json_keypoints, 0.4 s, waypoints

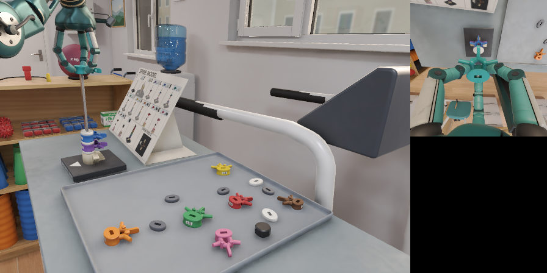R 444 390 1161, 0 0 -100, -45 -89 0, 33, tips 0 -27 152, 22 13 153, -19 11 152. Base. Camera 272 -439 1231, 55 77 -31, 82 -57 4
{"arm": {"points": [443.8, 390.0, 1280.9, 455.9, 414.1, 1161.0, 432.0, 366.8, 1160.8], "thumb": [0.0, -27.2, 152.5], "index": [21.9, 12.6, 153.2], "middle": [-19.1, 11.0, 152.5]}, "base": [0.0, 0.0, 0.000]}

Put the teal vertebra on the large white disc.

{"arm": {"points": [443.8, 390.4, 1273.3, 452.7, 408.0, 1153.4, 435.4, 373.6, 1153.3], "thumb": [0.0, -21.3, 150.5], "index": [16.9, 6.6, 151.2], "middle": [-15.0, 6.0, 150.4]}, "base": [0.0, 0.0, 0.001]}
